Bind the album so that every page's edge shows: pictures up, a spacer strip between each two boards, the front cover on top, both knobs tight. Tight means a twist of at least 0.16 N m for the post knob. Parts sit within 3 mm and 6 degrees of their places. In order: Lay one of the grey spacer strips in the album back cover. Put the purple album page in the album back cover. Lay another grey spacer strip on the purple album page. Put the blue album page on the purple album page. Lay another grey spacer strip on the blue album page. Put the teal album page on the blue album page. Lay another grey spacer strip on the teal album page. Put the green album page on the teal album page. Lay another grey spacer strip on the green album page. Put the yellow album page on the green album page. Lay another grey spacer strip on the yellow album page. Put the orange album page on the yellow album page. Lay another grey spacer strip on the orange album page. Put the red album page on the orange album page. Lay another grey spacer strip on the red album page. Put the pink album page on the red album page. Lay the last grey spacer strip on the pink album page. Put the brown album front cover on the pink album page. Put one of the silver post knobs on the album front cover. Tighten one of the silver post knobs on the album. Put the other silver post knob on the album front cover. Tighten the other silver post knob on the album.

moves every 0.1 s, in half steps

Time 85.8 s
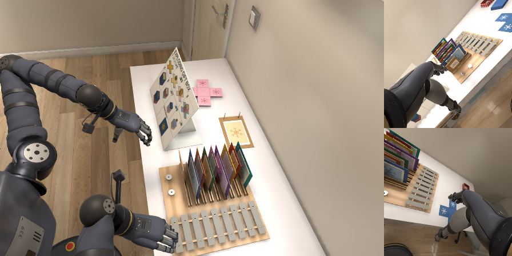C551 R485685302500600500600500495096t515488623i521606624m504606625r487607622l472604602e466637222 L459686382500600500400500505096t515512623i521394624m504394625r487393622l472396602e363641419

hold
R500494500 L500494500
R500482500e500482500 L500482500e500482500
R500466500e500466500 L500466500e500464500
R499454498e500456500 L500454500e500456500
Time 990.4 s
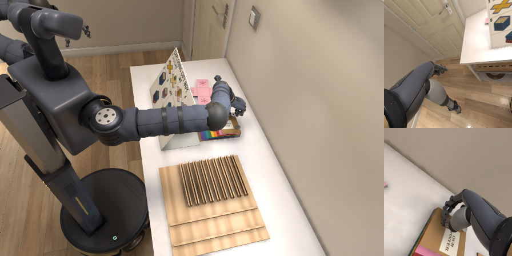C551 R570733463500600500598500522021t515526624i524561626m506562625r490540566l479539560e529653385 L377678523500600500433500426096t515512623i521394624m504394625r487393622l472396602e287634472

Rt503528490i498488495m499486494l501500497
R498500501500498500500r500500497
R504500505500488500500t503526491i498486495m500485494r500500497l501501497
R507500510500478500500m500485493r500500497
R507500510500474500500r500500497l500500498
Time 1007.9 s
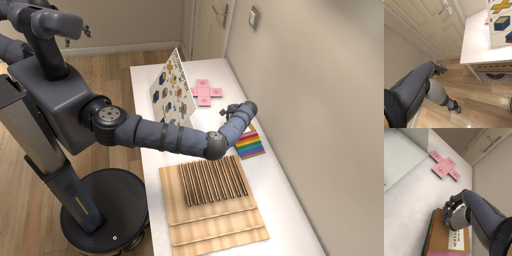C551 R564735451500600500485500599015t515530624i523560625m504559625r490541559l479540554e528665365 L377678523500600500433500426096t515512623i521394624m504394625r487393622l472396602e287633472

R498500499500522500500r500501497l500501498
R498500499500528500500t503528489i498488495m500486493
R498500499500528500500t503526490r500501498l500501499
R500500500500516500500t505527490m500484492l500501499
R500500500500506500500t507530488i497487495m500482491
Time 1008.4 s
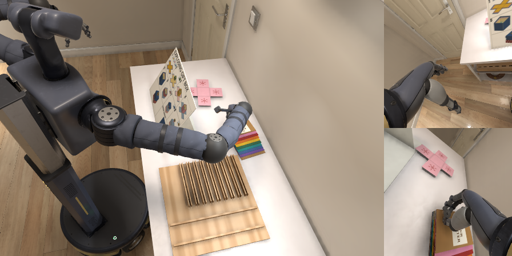C551 R563735451500600500505500600015t511530624i525559625m505561626r490542556l478541551e528663361 L377678523500600500433500426096t515512623i521394624m504394625r487393622l472396602e287633472

Rt508534485i496485494m500480490
Rt508535484
Ri496484493
R500498500i496483493
hold
hold
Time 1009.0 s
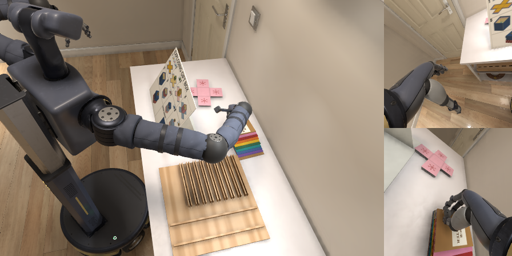C551 R563735451500600500506500600013t512532623i523560625m500558625r490543556l478542551e528663361 L377678523500600500433500426096t515512623i521394624m504394625r487393622l472396602e287633472

R500500500500512500500
R500500500500524500500e501482496
R498500501500528500500i498481492m505482490
R498498501500528500500
R498498501500518500500
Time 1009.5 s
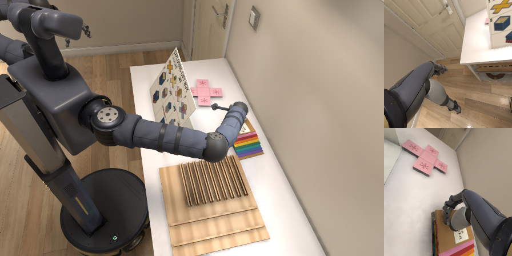C551 R563735451500600500524500597015t511531624i526560625m509560626r490543556l478542551e528660360 L377678523500600500433500426096t515512623i521394624m504394625r487393622l472396602e287634472

Rt509532487i495483493m497483492
Rt507534485i495482492
Rt508536484i495481492m495483492
Rm496483491
Rt509536484
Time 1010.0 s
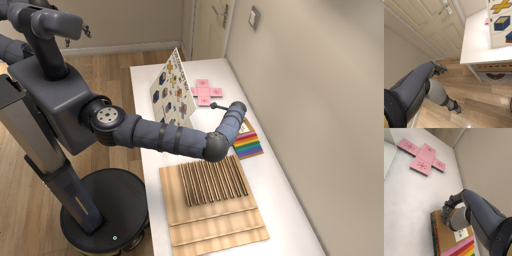C551 R563735451500600500526500596015t513530624i525561625m508559625r490543556l478542551e528660360 L377678523500600500433500426096t515512623i521394624m504394625r487393622l472396602e287634472

Rt507527490i496485494m498487494
Rt502510497i498495498m499496498
R500498500t500499500i500501500m500501500
R500496500t500498500i501502500m501502500
Rt500497500i501503500m501503500
Rt500497500i500504500m501504500
R500498500498498501500t502490500i499511500m500513500r500500503l500499504
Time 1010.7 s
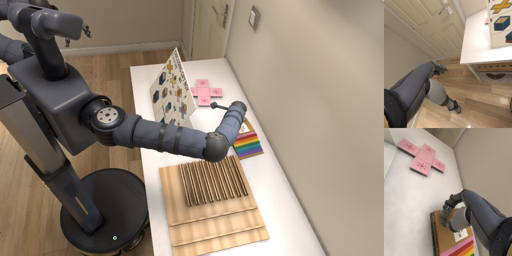C551 R563734452500600500526499596023t512526624i526565625m508563626r490543556l478542551e528659360 L377678523500600500433500426096t515512623i521394624m504394625r487393622l472396602e287634472

R499500498500484500500i499511500m499513500r500499504l500499503
R498500499500470500500t502494500i499508500r500498507l501498506
R498502499500462500500i499503500r500499504l500499503
R498500501500460500500r500500504l500500503
R498500499500460500500r500500502l500500502
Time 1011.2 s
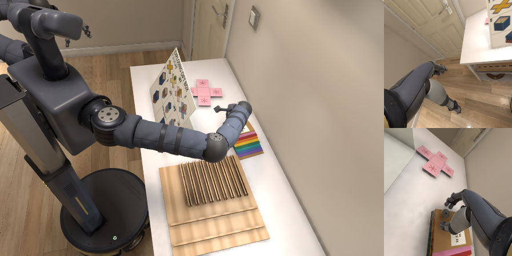C551 R563734451500600500501500600043t514518624i524575625m507575626r490541563l478540557e528663362 L377678523500600500433500426096t515512623i521394624m504394625r487393622l472396602e287634472

R496500499500460500500r500500502
R496500501500460500500r500500502
R498500501500460500500r500500502l501500501
R500500500500460500500r500499501e503506537
R500500500500464500500
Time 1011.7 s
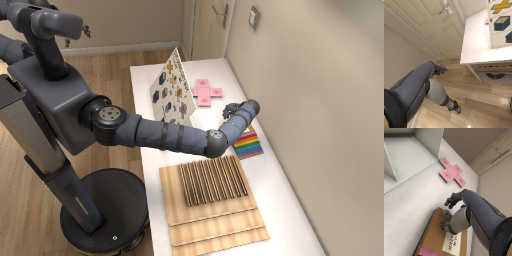C551 R562734451500600500464500593043t515518624i524575625m507575626r490541566l479539559e528667369 L377678523500600500433500426096t515512623i521394624m504394625r487393622l472396602e287633472

R500500500500478500500
hold
R500498500
hold
R500500500
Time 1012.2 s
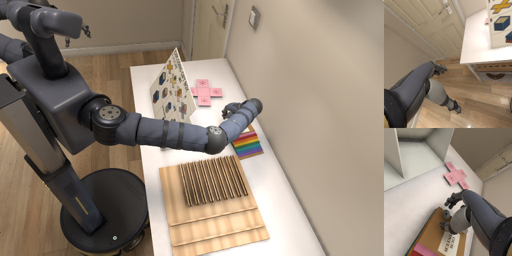C551 R562734451500600500455500590043t515518624i524575625m507575626r490540566l479540559e529667372 L377678523500600500433500426096t515512623i521394624m504394625r487393622l472396602e287632472

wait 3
Rt500505500i500495500m500494499
hold
Ri500495500m500494500
Rt500503500i500495500m500496500
Rt500503500i500495500m500496500
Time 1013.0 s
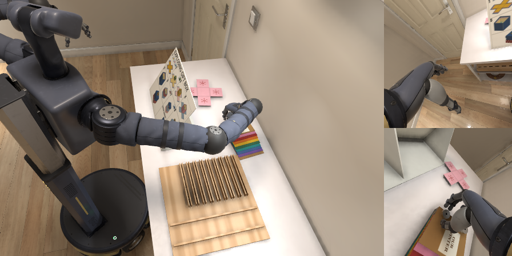C551 R562734451500600500455500590031t515523624i524569625m507568625r490540566l479540559e529667372 L377678523500600500433500426096t515512623i521394624m504394625r487393622l472396602e287632472

Rt500503500i500495500m500495500
Rt500504500i500495500m500495500
Rt500504500i500495500m500495500
Rt500504500i500495500m500495500
Rt500499500i500495500m499500500
